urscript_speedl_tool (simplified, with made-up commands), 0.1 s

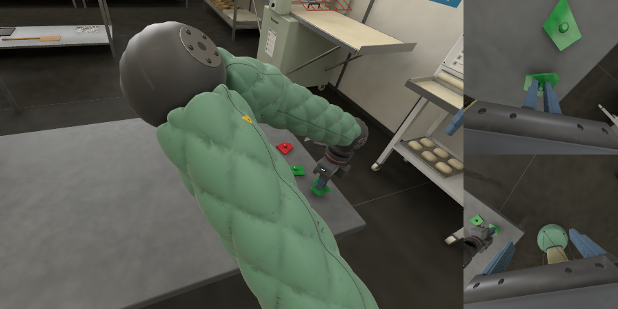R 598 308 428, 0 100 0, 96 0 -28, 110. L 329 574 481, 0 100 0, 75 0 66, 13. Base. Camera 615, 5 69 72, 100 -8 0

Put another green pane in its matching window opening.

right: speedl(in_tool([0.000, -0.006, 0.000, 0.00, 0.00, 0.00]), a=5)
right: rq_move(0)
left: speedl(in_tool([0.093, -0.027, -0.035, -0.01, 0.00, 0.65]), a=5)
left: rq_move(236)
set_base([0.000, 0.000, 0.00])
